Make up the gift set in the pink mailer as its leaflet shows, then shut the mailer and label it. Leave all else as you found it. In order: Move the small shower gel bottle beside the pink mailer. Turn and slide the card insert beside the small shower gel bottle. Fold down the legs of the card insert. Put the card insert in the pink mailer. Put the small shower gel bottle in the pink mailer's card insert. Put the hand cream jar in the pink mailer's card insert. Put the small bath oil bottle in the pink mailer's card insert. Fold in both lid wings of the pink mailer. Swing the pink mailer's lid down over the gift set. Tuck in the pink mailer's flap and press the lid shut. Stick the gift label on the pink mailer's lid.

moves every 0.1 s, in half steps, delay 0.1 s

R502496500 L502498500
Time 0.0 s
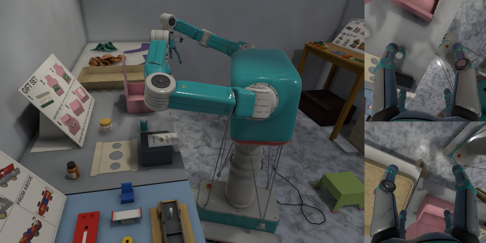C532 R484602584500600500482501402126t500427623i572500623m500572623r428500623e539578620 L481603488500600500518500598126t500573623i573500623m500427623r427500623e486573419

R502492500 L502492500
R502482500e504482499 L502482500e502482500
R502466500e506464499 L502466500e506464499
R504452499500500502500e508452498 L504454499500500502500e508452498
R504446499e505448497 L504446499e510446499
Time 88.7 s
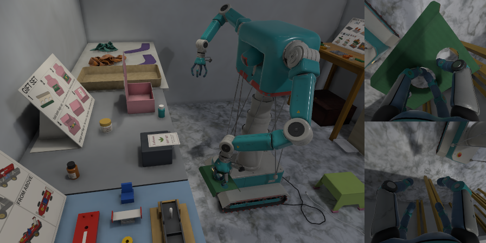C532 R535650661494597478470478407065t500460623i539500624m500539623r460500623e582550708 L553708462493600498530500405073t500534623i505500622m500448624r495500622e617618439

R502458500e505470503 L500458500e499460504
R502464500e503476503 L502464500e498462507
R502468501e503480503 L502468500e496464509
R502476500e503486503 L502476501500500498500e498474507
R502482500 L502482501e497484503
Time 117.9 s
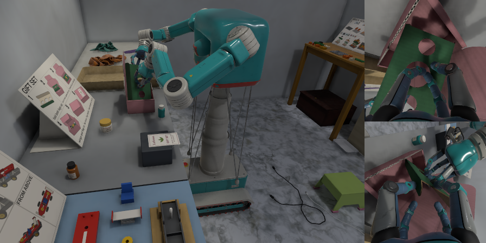C532 R450603550494556417418451472055t500468621i531500624m500536623r467500623e477583662 L450615529455585527504532405059t500524625i507500622m500452610r496500622e500589449

R506510499498514490500 L497508497498514490500
R503504497498514490500 L499502496498514492500
R505502497498514490500 L499500496500514492500
R503502497498512492500 L499502496500512492500
R501500498499508496500 L500498498499508494500
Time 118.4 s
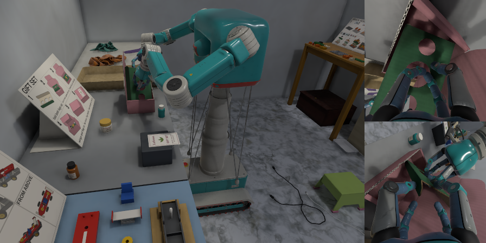C532 R450605549490555417411457483055t500468621i531500624m500536623r467500623e479587661 L449617528465589531496531405059t500524625i507500622m500452610r496500622e499587449

L502496500
hold
hold
R502500501499504496500 L500500500500506498500
R502504501498508492500 L500502500499510494500
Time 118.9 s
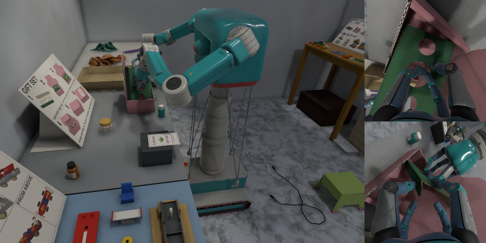C532 R450605549489555417410459485055t500468621i531500624m500536623r467500623e479588661 L449618528468589531495531405059t500524625i507500622m500452610r496500622e499586449

R504506499498510490500 L498502500498512490500
R504504499498512490500 L498502499498512490500
R502504500498512490500 L498502499498512490500
R502506500498512490500 L498502499498512490500
R502506500496512491500 L498502500496512491500
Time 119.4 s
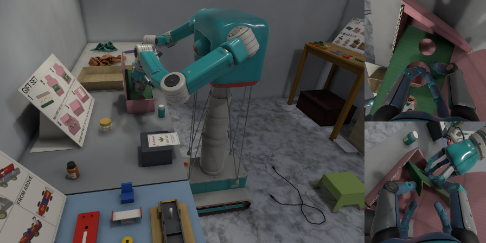C532 R451608549486554417406467495055t500468621i531500624m500536623r467500623e481591661 L448619528479593531488529405059t500524625i507500622m500452610r496500622e497584451

R502508501496510491500 L500502500496512491500r501500499
R502508501496510491500 L500502500496510491500
R502510500495510489500 L498504500496510491500
R502510501493510489500 L498504500496510491500
R502510501494510491500 L498502500496510491500
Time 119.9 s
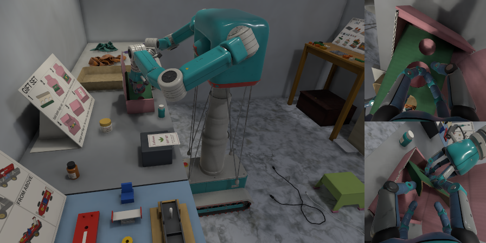C532 R451611549483552416403476505054t500468621i531500624m500536623r467500623e485596661 L447622528491596528482526405059t500524625i507500622m500452610r496500621e494582454

R504508501494508491500 L498502500494510491500
R502508501496508491500 L498502500496510491500
R502504501497506495500 L500500500m500501499
hold
hold
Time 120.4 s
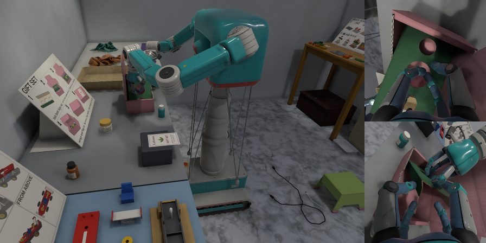C532 R452613549481550415402482511054t500469621i531500624m500536623r467500623e488599661 L447623528498597525478524405059t500524625i507500622m500452610r496500621e492581457

R500498500
L502496500500502500500
Lt500505498m500497501r502500499
Lt500511501
Lt500513502m500499502
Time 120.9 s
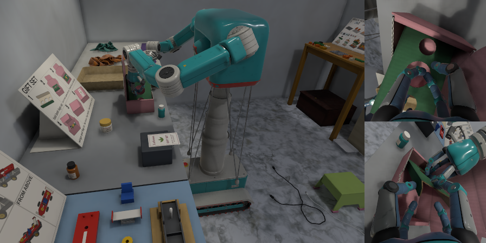C532 R452613549481550415402482511054t500469621i531500624m500536623r467500623e488599661 L447623527499597525478524405068t500531625i507500622m500450612r496500621e492580457

Lt500514501m500503502r501500500
Lt500512500m500503503
Lt500511499r501500500
Lt500511498m500503502
Lt500511498m500503502r501500499
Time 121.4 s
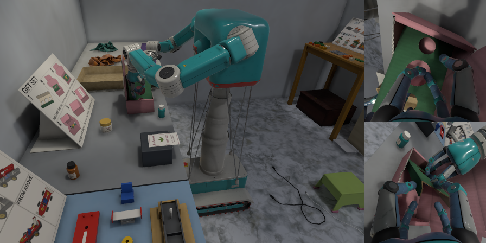C532 R452613549481550415402482511054t500469621i531500624m500536623r467500623e488599661 L447623528499597525478524406085t500550624i507500622m500452615r496500622e492580457

Lt500508498m500502502
Lm500500502
Lm500497501
Lt500501500m500493500
Lm500491499
R502494501t500502500i502500500 Lm500491499
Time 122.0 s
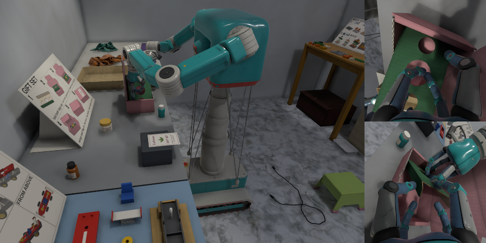C532 R452613549481550415402482511054t500469621i530500624m500536623r467500623e487599661 L447623527499597525478524406094t500556623i506500622m500449617r495500621e492580457

R503492503t500501500i501500500 Lm500491499
R502488508t500498500i502500500m500502500r498500500
R503484514t500497500i502500500m500503500r497500500 Lm500495500
R505474521t500496500i503500500m500505500r495500500 Lm500499501
R508462533t500493501i510500500m500507500r491500500 Lm500503502
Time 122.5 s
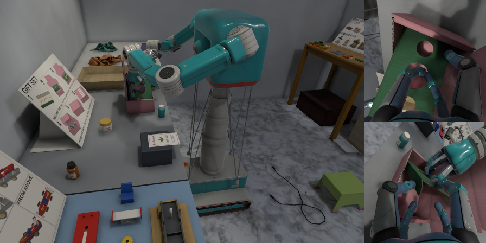C532 R452610552481550415402482511061t500464621i534500624m500539623r464500623e488596664 L447623527499597525478524406104t500557623i506500622m500439617r495500621e492580457

R509458541507494504500t500490501i512500499r491500499 Lm500503502
R508464547520484513500t500490501i509500499r493500499 Lm500503502
R505468550528474522500t500496501r497500500 Lm500503502
R504472555538466527500t500500501 Lm500503502
R504476555543464530500 Lm500503501
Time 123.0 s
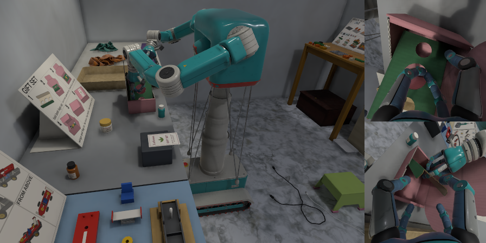C532 R454602565486563424406467490076t500455623i545500623m500544623r455500623e485580673 L447623528499597525478524406101t500557623i506500622m500442619r495500621e492580457

R503478553543462532500 Lm500502500
R503478553541460531500 Lm500500498
R504476555542458526500 Lm500497497
R504478555540454521500
R503478553539450517500 Lm500495498
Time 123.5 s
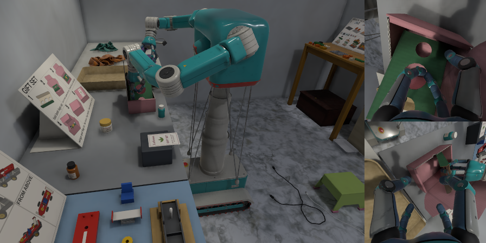C532 R454598579489583446427457447075t500455623i545500623m500544623r455500623e481563676 L447623527499597525478524406101t500557623i506500622m500443618r495500621e492580457

R503478551541450514500 Lm500496499
R503478551538452513500 Lm500497500
R503480545534458512500 Lm500501502
R505484534527466510500 Lm500503502
R504490522518478506500 Lm500503502
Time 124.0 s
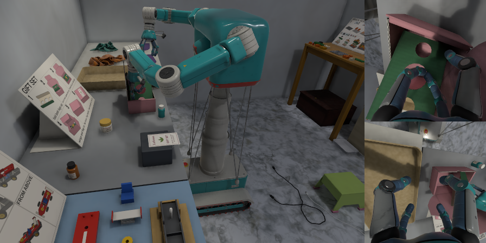C532 R454594593494596474463473411075t500455623i545500623m500544623r455500623e479554675 L447623527499597525478524406104t500557623i506500622m500439618r495500621e492580457

R502494510 Lm500503501
R501496504502498501500 Lm500501500
hold
R502496500500500500500 Lm500501499
L502496501498494500500
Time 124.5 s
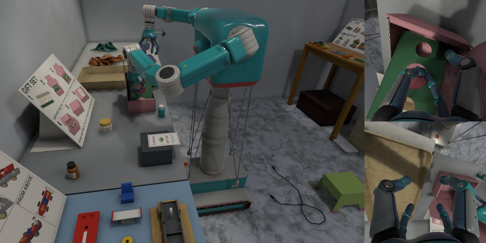C532 R454594595494598479470478407075t500455623i545500623m500544623r455500623e479553675 L447623527499597525477524406101t500557623i506500622m500442618r495500621e492580457

L503498505496484501500m500500499
L506498509496478501500m500500501
L508498508496474499500m500503502
L508498508494474500500
L506500509494474500500m500503502
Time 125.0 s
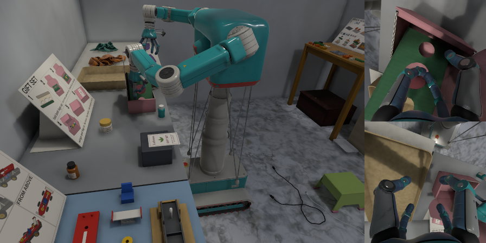C532 R454594595494598479470478407075t500455623i545500623m500544623r455500623e478553675 L448623529494598520497520402099t500557623i506500622m500444619r495500621e492581459

L506498509494474500500m500503502
L508498508494474500500m500503502
L507500511494476500500m500502502
L504506509491478498500m500500501
L501514506489484499500m500499501
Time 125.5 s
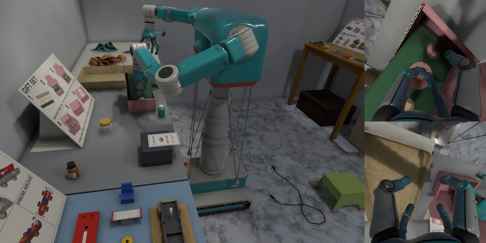C532 R454594595494598479470478407075t500455623i545500623m500544623r455500623e478553675 L449624531491599513517515403096t500557623i506500622m500447622r495500621e491582463

L500520502487492499500m500498501
L499522496485496498500m500498501
L499522496484498496500m500497501
L499518496486500495500i496500498m500497500
L500510498m500498500
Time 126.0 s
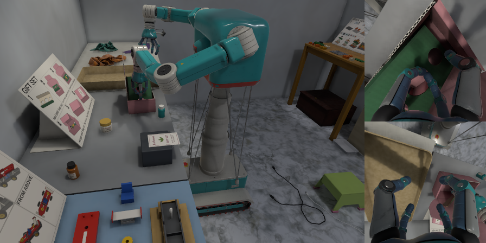C532 R454594595494598479470478407075t500455623i545500623m500544623r455500623e478553675 L449630531494600500524502403100t500557623i506500622m500444623r495500621e489582469

L500500498498500500500i497500499
L502496500
Li498500499
R500498498t500503500i497500500m500497500r503500500
R493512481488504495500t500512500i488500500m500488500r512500500
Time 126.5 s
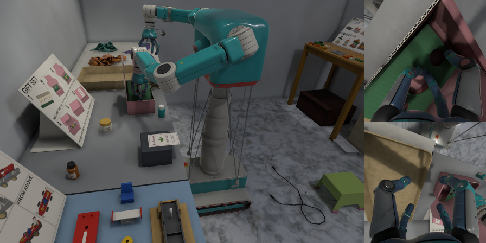C532 R454594595494598479470478407075t500455623i545500623m500544623r456500623e478553674 L449631530494600498524500403101t500557623i506500622m500442623r495500622e489582469

R484530461476510488500t500512500r512500500
R472548441464514482500t500512500i488500500m500488500r512500500
R465560426457516478500t500512500i488500500m500488500r512500500
R466564422455518477500t500512500i488500500m500488500r513500500
R468560425457518478500t500512500i488500500m500488500r513500500
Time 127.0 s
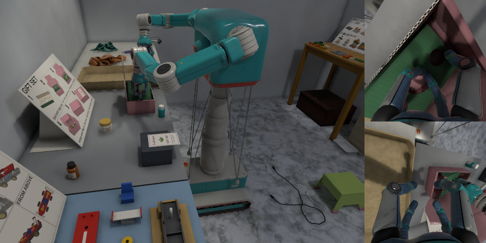C532 R448605580505588452455460420041t500474623i529500623m500528623r472500624e477570669 L449631530494600498524500403101t500557623i506500622m500442623r495500622e489582469

R478548440467512484500t500512500i488500500m500488500r513500500
R488534454479508491500t500512500i488500500m500488500r513500500e498540476
R495524466489504497500t500506500i489500500r507500500
R501522471496502499500t500504500i494500500m500494500r506500499
R505522472t500502499i497500499m500497499r504500498
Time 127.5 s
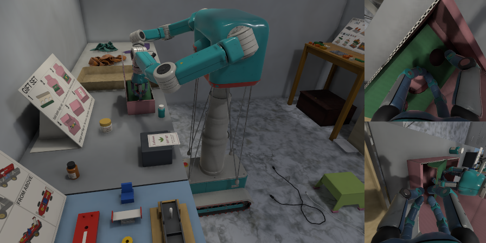C532 R444617565510574434443450435009t500489624i511500624m500512624r488500624e476581662 L449631530494600498524500403101t500557623i506500622m500442623r495500622e489582469

R507520471t500507497i492500495m500491495r510500495
R506520474t500501500i498500500m500498500r501500500
R504518476m500500501
R504510484
hold
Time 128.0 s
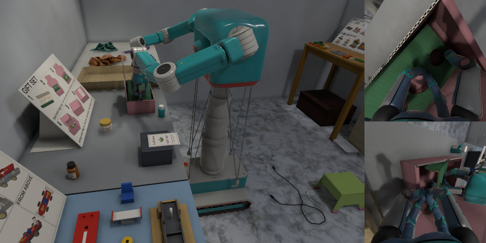C532 R445622559510574434443450435005t500491623i509500623m500509623r491500623e475585657 L449631530494600498524500403101t500557623i506500622m500442623r495500622e489582469

hold
hold
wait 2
R500502502
R500508502
R502508501
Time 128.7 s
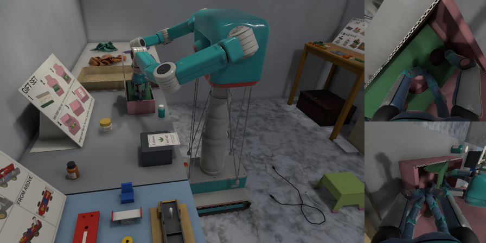C532 R445623559510574434443450435005t500491623i509500624m500510623r491500623e475586657 L449631530494600498524500403101t500557623i506500622m500442623r495500622e489582469

R502506501
hold
R500502502500500498500t500498501
hold
Rt500497501
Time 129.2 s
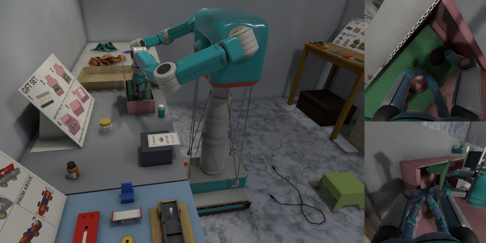C532 R445624559510574433443449435004t500492623i509500624m500510623r491500623e475586657 L449631530494600498524500403101t500557623i506500622m500442623r495500622e489582469

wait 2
L501498498
Rt500496502 L500498494
L501500489
L501500489
Rr499500501 L501500489
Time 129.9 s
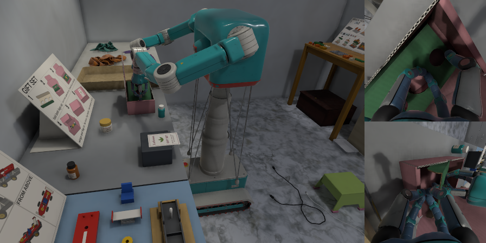C532 R445624559510574433443449435004t500492622i509500624m500510623r491500623e475586657 L449632529494600498524500403101t500557623i506500622m500442623r495500622e490582468

L501500489
Rt500495502 L501500489
L501500489
L500498500
L500498502m500500501
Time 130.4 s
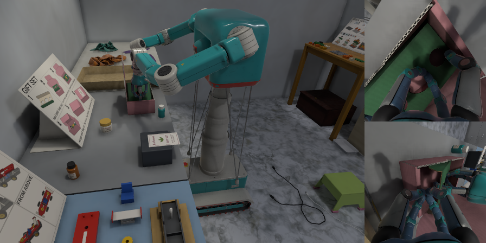C532 R445624559510574433443449435004t500492622i509500624m500510623r491500623e475586657 L449632527494600499523500403101t500557623i506500622m500442623r496500621e490582466

Lm500501501r502500499
Rt500495503
Rr498500501 Lm500501500
Rt500494503 Lm500501499
Rr499500500
L500498502
L497502505
L498506507500502500500
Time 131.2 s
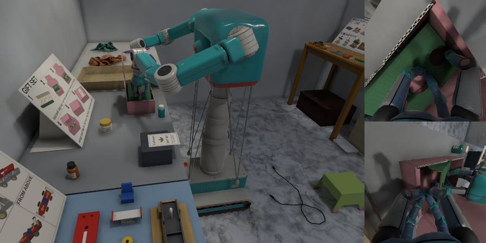C532 R445624559510574433443449435004t500492623i509500624m500510623r491500623e475586657 L449633528494600498524500403101t500557623i506500622m500443623r496500621e490582467

Rt500493503 L498506507
Rr501500500 L497508505
L500508506m500499501
Rr501500500 L500508506m500500501
Rr500500499 L500506506i495500498m500500501
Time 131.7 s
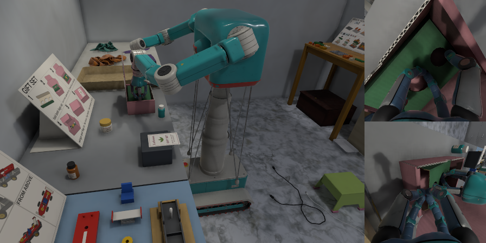C532 R445624559510574433443449435004t500492623i509500624m500510623r491500623e475586657 L448635529494600498523500403102t500557623i506500622m500441623r496500621e490583469

Rr500500499 L500506506i493500496m500501501
Rt500492503 L500508506i492500495m500502500
L500508506i492500495m500503500
L500510506t500501501i495500497
Rr500500501 L501496498i498500499m500500499
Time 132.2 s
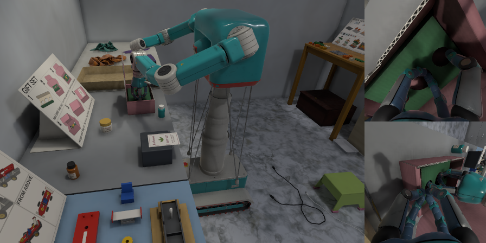C532 R445624558510574433443449436005t500491623i509500624m500510623r491500623e475586657 L448637531494600497523499403103t500560622i505500621m500443624r495500622e490584471

Lt500498502r503500499
Lt500497502i499500499m500498500
Lt500498501i498500499
hold
Lt500499499
L500500502t500500498
Rr500500499 L500498508503500497500t500500497
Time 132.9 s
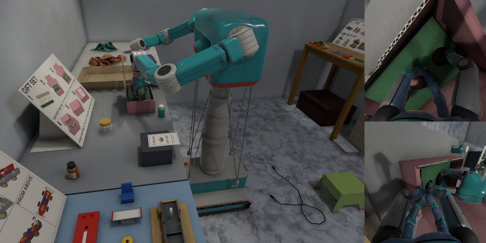C532 R445624558510574433443449435005t500491623i509500624m500509623r491500624e475586657 L448636530494600498523499403104t500559623i506500622m500441623r495500622e490584470

L499496511m500501500
L499496513t500500499i496500498
R502502501t500492504 L499500511t500499501i497500499
L500504508
L500506506i498500499
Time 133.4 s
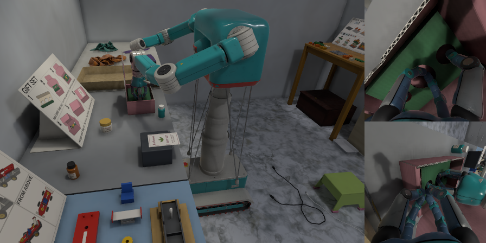C532 R445624558510574433443449435005t500491623i509500624m500509623r491500623e475586657 L447637533496600499523500403102t500558622i506500622m500442623r495500622e490584473

Rt500492503 L501508504t500499501
L501508504
L500508502r502500499
L500508502
L500508502
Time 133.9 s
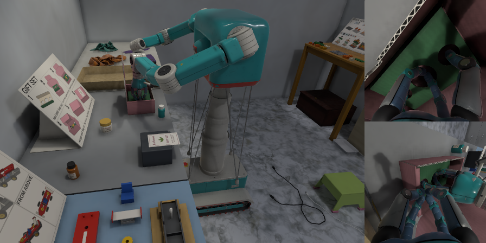C532 R445624558510574433443449435005t500491623i509500624m500509623r491500623e475586657 L447640534495600499523500403101t500557623i506500622m500442623r495500622e490585474

L500508500i497500498
L500510500i495500497
L500498500i493500496
L502496500i492500495
Lr502500499
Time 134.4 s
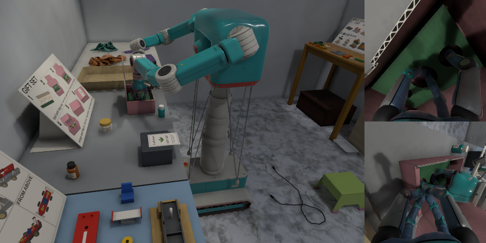C532 R445624558510574433443449435005t500491623i509500624m500509623r491500623e475586657 L447641534495600499523500403101t500557623i505500622m500442623r496500622e490585474

hold
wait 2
L500496500
L500486500
R503500503 L500474500
R502488510502500501500 L500460500
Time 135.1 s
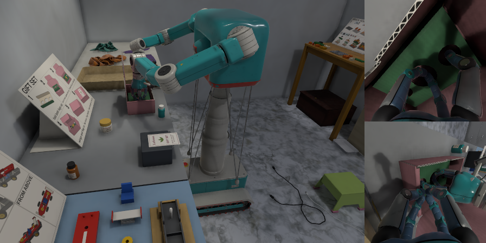C532 R445624559510574433443449435005t500491623i509500624m500509623r491500623e475586657 L447639534495600499523500403101t500557623i504500621m500442623r494500623e490584474

R503472518505498503500 L502450500500498500500
R501502496498500500500 L502508501500500500500
Rt500504499
Rt500507498r500500501 L502518500
Rt500502500
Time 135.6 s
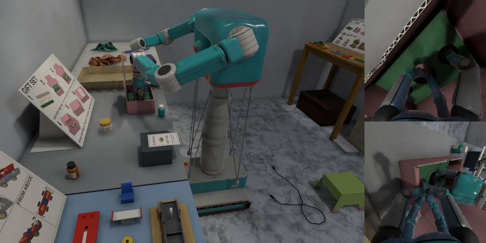C532 R445623559510573433443449436005t500491624i509500623m500509623r490500623e475586657 L447638534496600499523500403101t500557623i503500620m500442623r494500623e490584474

Rt500501499
R501494504502500500500 L502490500
R501482510 L502474501
R503468520504498501500 L504452501500498502500
R506458531512494505500 L507432496502492501500
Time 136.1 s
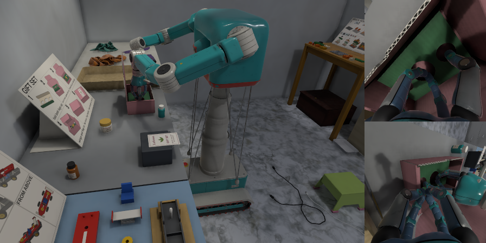C532 R445620562510576435444451433005t500491623i509500623m500509623r491500624e475584659 L448631534495600499524501403101t500557623i503500620m500442623r493500623e489583473

R511450543519490512500 L512422489507480502500
R515440558527488516500 L521424478512460505500
R518434570531486517500 L528434472514450507500
R519430574534484518500 L527450475512454507500e508492452
R520432571534484518500 L518466483507468504500e501480463
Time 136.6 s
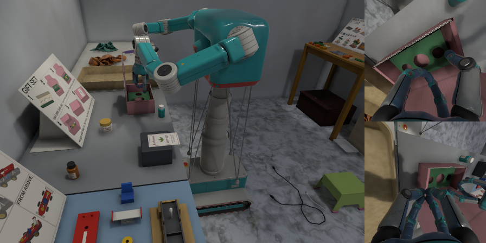C532 R448606577505589455459461418005t500491623i509500623m500509623r491500624e474567667 L452616529489599506553511416101t500557623i503500620m500442623r493500623e490580462

R520434569534484518500 L508482492504484501500e499484480
R518440563531486515500
R513450550524488512500
R508466533517492508500
R504482517
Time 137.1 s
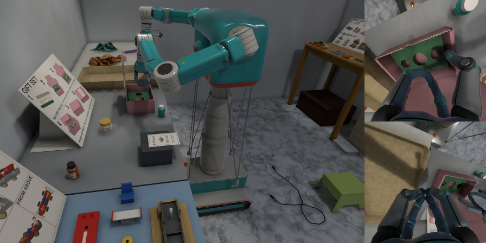C532 R451594592495597478473478406005t500491623i509500623m500509623r491500624e476554672 L453614528488599507559513420101t500557623i503500620m500442623r493500623e490578460

hold
hold
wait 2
R502496500 L523500484498510499500t500489500i526500509m500506500r472500507
L544504464495522497500t500483500i574500501m500512500r425500497
L564508444492532494500i590500486m500512500r414500484e520486435
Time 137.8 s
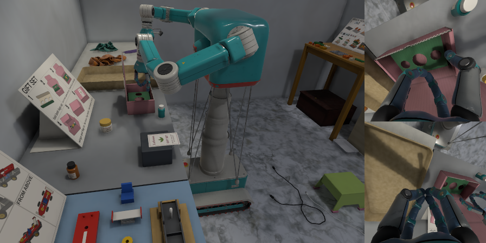C532 R451593593496598479473478406005t500491623i509500623m500509623r491500624e476553672 L456615525489599507555512417092t500551623i515500626m500445623r480500628e492579456

L576510435492538492500t500495500m500512500e525480428
L580510434491538490500t500498500m500503500e532490430
L577512437491536490500t500493499i510500493m500508499r491500493
L561508447494532491500t500499500i504500497m500501500r495500496
L546506463495524495500t500495499i500500499m500509499r498500498
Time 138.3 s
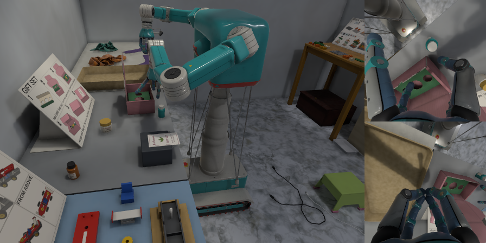C532 R452593593496598479473478406005t500491623i509500623m500509623r491500624e476553672 L476618509498600502525502403065t500537623i595500610m500459623r406500611e500576439

L524500481t500502500i501500499m500501500r498500498
L509498494500502498500i501500499r498500498
L502496500500500498500i503500497r497500497
hold
Lt500501500
